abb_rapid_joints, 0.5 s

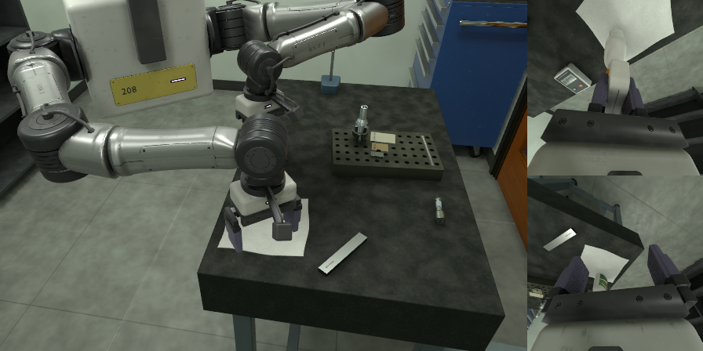R joints 89 3 -83 62 -94 95 -121, 607 41 212, 0 0 -100, 0 -100 0, 94. L joints 108 47 -104 139 98 -80 99, 338 166 214, -1 0 -100, 17 -99 0, 24. Torso joints 362. Base. Camera 1060 -175 722, -71 34 -62, 44 90 -1
T_ROB_R: MoveAbsJ [89.1,2.8,-83.5,62.4,-93.8,95.3,-120.6], vmax, fine, tool0;
T_ROB_R: g_MoveTo 94.0;
T_ROB_L: MoveAbsJ [107.9,47.1,-104.2,138.7,97.8,-80.1,99.1], vmax, fine, tool0;
T_ROB_L: g_MoveTo 23.8;
Set_torso [361.9];
Set_base [0.0,0.0,0.0];

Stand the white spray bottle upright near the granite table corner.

T_ROB_R: MoveAbsJ [89.1,2.8,-83.5,62.3,-93.9,95.3,-120.7], vmax, fine, tool0;
T_ROB_L: MoveAbsJ [111.5,49.0,-103.1,135.4,102.4,-82.3,93.6], vmax, fine, tool0;
T_ROB_L: g_MoveTo 0.0;
Set_base [-0.2,0.1,0.0];
